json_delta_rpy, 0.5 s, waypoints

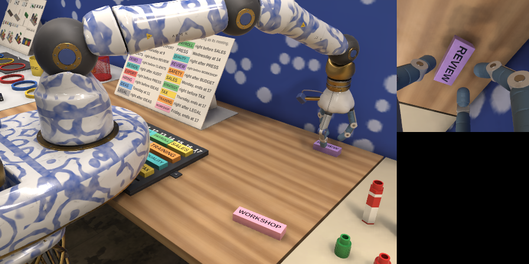R 670 -275 46, 12 0 -99, 99 1 12, 47, tips 0 -45 146, 21 12 146, -21 13 147. Base. Camera -273 -640 514, 66 61 -44, 68 -73 1

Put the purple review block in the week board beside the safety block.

{"arm": {"position": {"x": 0.3, "y": 0.0, "z": -21.2}, "rotation": {"roll": 0.0, "pitch": 0.0, "yaw": 0.5}, "index": {"index_x": 0.1, "index_y": 0.0, "index_z": 0.0}, "middle": {"middle_x": 0.0, "middle_y": 0.1, "middle_z": 0.0}}, "base": {"forward": 0.1, "left": 0.0, "turn_left": 0.0}}
